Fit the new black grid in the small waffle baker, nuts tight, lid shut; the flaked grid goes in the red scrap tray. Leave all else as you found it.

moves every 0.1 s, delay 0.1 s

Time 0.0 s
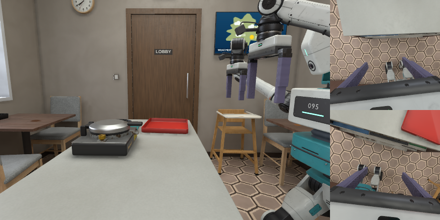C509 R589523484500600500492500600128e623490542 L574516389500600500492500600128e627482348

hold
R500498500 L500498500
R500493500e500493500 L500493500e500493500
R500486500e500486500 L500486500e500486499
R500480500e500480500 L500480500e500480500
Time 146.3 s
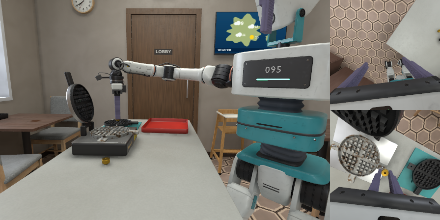C509 R440549480500600499474501597026e507490514 L554481320500600500434500575128e620448320

R504502517500503500500
R504505519500503500500
R504509520500503500500
R504513517501503500500
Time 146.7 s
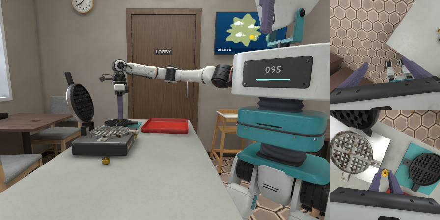C509 R442551488500600499479501598026e510493518 L554481320500600500434500575128e620448320

R504516513501503500500
R503518508500503500500
R501520504500503500500
R500520503500503500500
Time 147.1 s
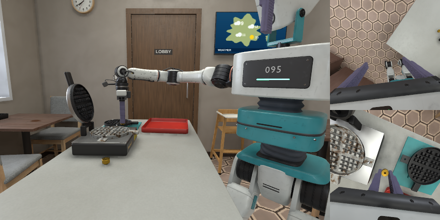C509 R443559492500600500483500599026e513496521 L554481320500600500434500575128e620448320

R499519503500503500500
R499517502500503500500
R499516501500503500500
R499514500500503500500
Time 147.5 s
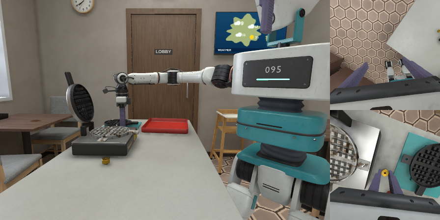C509 R443567493501600500488500599026e512496520 L554481320500600500434500575128e620448320

R500511500500503500500
R500506499
R500503499
R500502500
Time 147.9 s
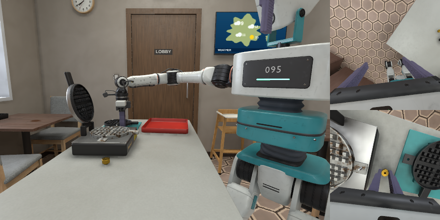C509 R442571493501600500491500600026e512496520 L554481320500600500434500575128e620448320

R500502500
R500502500
R500502500
hold
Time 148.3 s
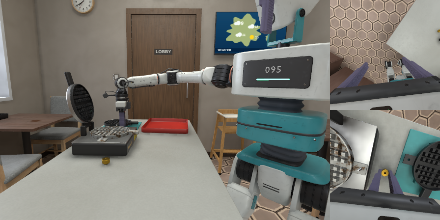C509 R442571493501600500491500600026e512496520 L554481320500600500434500575128e620447320

hold
R500501500499500500516
hold
hold
hold
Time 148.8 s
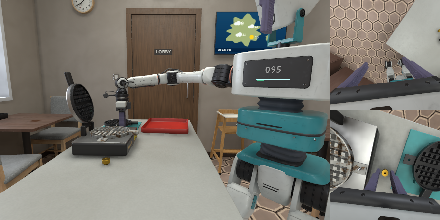C509 R442572493501600499491501600042e512496520 L554481320500600500434500575128e620448320

hold
hold
R500494500500513500500
R500487500500526500500
R500483501500531500500
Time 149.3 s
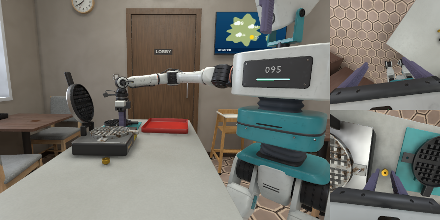C509 R442569493500600499510501600042e512496521 L554481320500600500434500575128e620448320

R500482502501531500500
R501481500501530500500
R502479498500530500500
R503477496500530500500
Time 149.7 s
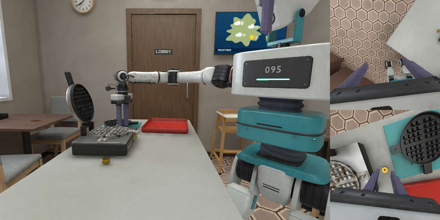C509 R443560493500600500554501584042e513496521 L554481320500600500434500575128e620448320

R505477494500530500506
R507481491500530500500
R509485490500531499500
R511488485500531499500
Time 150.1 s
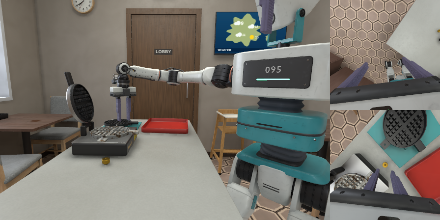C509 R446552490500600500586500551048e513495521 L554481320500600500434500575128e620448320

R513489480500530500500
R514490476500530500500
R515491473499530500500
R515494471499530500500
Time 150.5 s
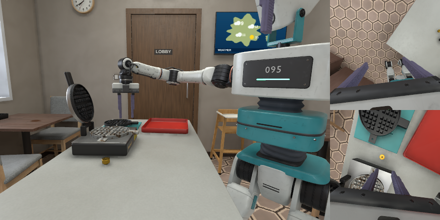C509 R452547479499600500600501508048e513495521 L554481320500600500434500575128e620448320

R515496470500531499500
R514498471500531499500
R514500473499530500500
R513501474499530500500
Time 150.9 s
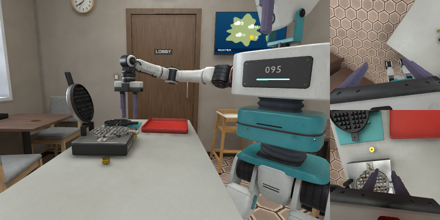C509 R458546467499600500593501462048e510493518 L554481320500600500434500575128e620448320

R513501474500531500500e494493492
R511502474500531500500e493490491 Le501498499
R509502476499531500500e494490490
R506502480499531500500
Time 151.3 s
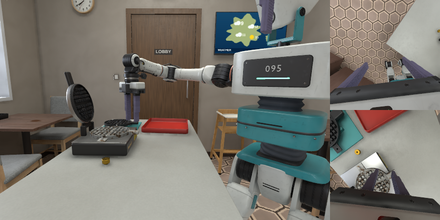C509 R463547455499600501566501425048e507490515 L554481320500600500434500575128e620447319

R504504484499530500500
R504508488500530500500
R503511491500530500500
R501514494499530500500
